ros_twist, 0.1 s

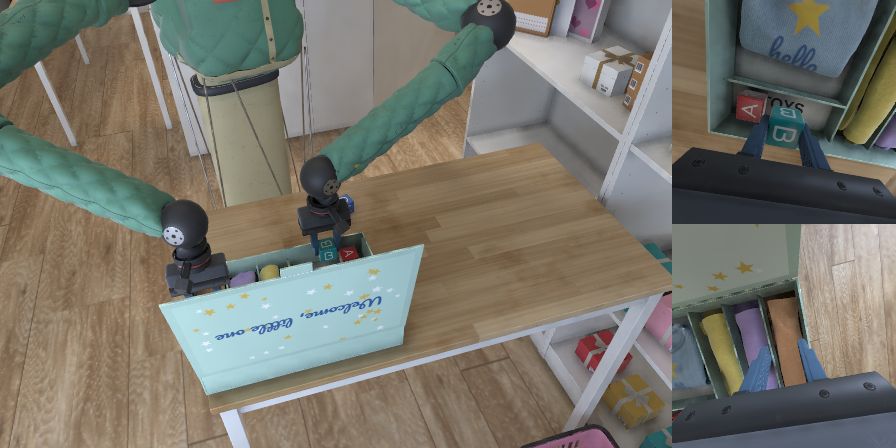R 788 -330 126, 22 -3 -97, -15 -99 0, 38. L 684 -32 80, 0 0 -100, -16 -99 0, 39. Base. Camera 1492 -335 962, -67 28 -68, 42 91 -4

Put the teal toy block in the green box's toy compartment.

right_twist: {linear: {x: 0.000, y: 0.000, z: 0.000}, angular: {x: 0.00, y: 0.00, z: 0.00}}
right_gripper: {position: 0.038}
left_twist: {linear: {x: -0.004, y: -0.001, z: -0.083}, angular: {x: 0.00, y: 0.00, z: 0.00}}
left_gripper: {position: 0.029}
cmd_vel: {linear: {x: 0.000, y: 0.000}, angular: {z: 0.00}}
